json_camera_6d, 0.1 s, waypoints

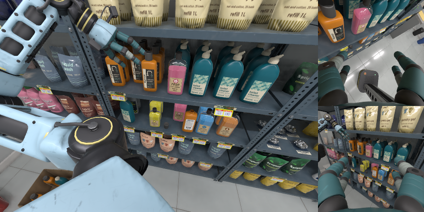R 341 108 102, -35 -57 75, 93 -27 23, 98, tips 19 -56 132, 19 57 132, -19 57 132, -19 -57 132. L -97 -165 419, 66 43 62, 61 17 -77, 98, tips 19 57 131, 19 -58 132, -19 -58 132, -19 58 132. Camera 1487, 0 -74 -67
{"right": {"position": [0.341, 0.108, 0.102], "rotation": [-0.068, -0.779, -0.624, 0.934, -0.269, 0.234], "gripper": 0.098, "thumb": [0.019, -0.056, 0.132], "index": [0.019, 0.057, 0.132], "middle": [-0.019, 0.057, 0.132], "ring": [-0.019, -0.057, 0.132]}, "left": {"position": [-0.097, -0.165, 0.419], "rotation": [0.437, -0.887, 0.150, 0.614, 0.172, -0.771], "gripper": 0.098, "thumb": [0.019, 0.057, 0.131], "index": [0.019, -0.058, 0.132], "middle": [-0.019, -0.058, 0.132], "ring": [-0.019, 0.058, 0.132]}}

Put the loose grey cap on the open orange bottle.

{"right": {"position": [0.331, 0.110, 0.144], "rotation": [-0.131, -0.814, -0.565, 0.921, -0.310, 0.234], "gripper": 0.068, "thumb": [0.019, -0.041, 0.131], "index": [0.019, 0.041, 0.132], "middle": [-0.019, 0.041, 0.132], "ring": [-0.019, -0.041, 0.132]}, "left": {"position": [-0.007, -0.121, 0.460], "rotation": [0.503, -0.851, 0.153, 0.556, 0.182, -0.811], "gripper": 0.068, "thumb": [0.019, 0.041, 0.131], "index": [0.019, -0.042, 0.131], "middle": [-0.019, -0.042, 0.131], "ring": [-0.019, 0.042, 0.131]}}
